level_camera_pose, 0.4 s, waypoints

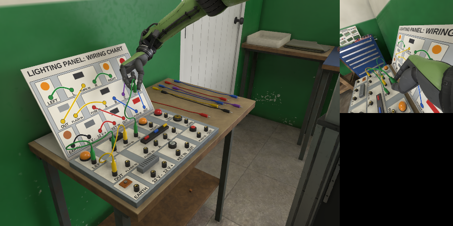R -119 346 847, 22 67 -71, -97 6 -25, 1, tips 14 36 124, 16 59 125, 7 45 62, -10 44 55. Camera 1332, 0 47 88, 100 -1 0
R470586462522567429403506475001t500500500i500500500m500500500r500500500

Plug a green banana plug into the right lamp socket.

R474597462507557418400501493000t501509498i501491497
